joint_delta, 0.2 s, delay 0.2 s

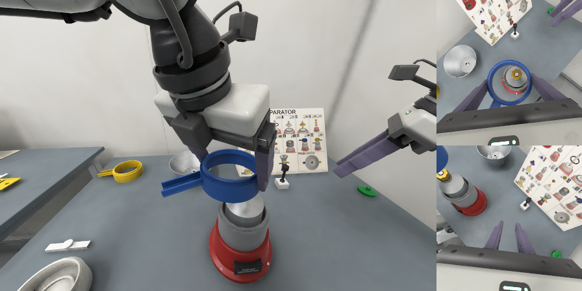R joints 135 77 -104 107 -67 88 -8, 439 -328 993, 34 31 -89, 67 -75 -1, 34. L joints 138 20 -94 106 -64 72 51, 384 -40 1038, 36 -27 -89, -60 -80 -1, 115. Torso joints 210. Base. Camera 161 -5 1207, 89 -5 -46, -5 -100 0

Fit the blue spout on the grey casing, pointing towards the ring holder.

R467499502324465530364500 L444478523464495477373494 B500500500
